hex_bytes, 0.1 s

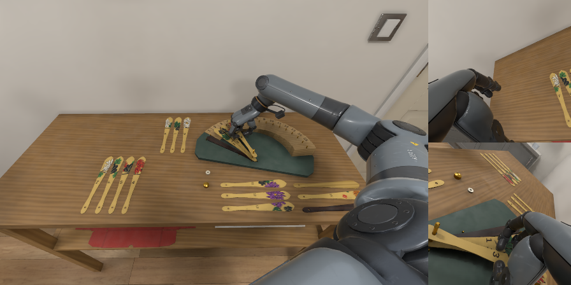R 105 524 543, 0 100 0, -99 0 -13, 6, tips 17 29 108, 25 60 109, 6 44 68, -13 41 61. L -487 274 206, 0 100 0, 42 0 -91, 96, tips 17 13 122, 29 -106 123, 6 -107 125, -18 -107 121. Base. Head -25 46. Camera 569, 0 72 70, 100 0 0

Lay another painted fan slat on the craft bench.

7FF8007ED800800800F8F800800800800800800800800800800800800800800800800800800000800800800800800800800800800800800800800800800800800
